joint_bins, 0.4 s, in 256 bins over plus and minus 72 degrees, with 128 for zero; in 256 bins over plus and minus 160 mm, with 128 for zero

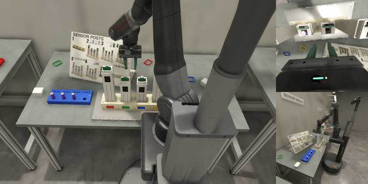R joints -39 28 105 0 48 40, 400 192 260, 0 -1 -100, 0 100 -1, 38. Torso joints 499. Base. Camera -431 152 926, 70 0 -72, 2 -100 2

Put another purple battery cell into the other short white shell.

116 149 104 128 131 140 87 128 128 128 128
